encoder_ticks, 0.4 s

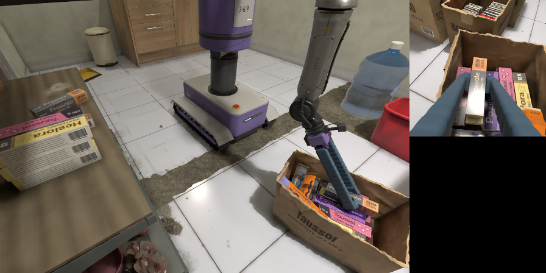R joints 14 100 77 -36 -38 3, 878 -60 145, 60 22 -77, 34 -94 0, 42. Torso joints 15. Camera 936 -778 825, -64 43 -63, 57 82 -1
2207,3186,2927,1644,1618,2077,42,15

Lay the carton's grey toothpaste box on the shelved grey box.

2207,3151,2974,1651,1609,2067,34,15
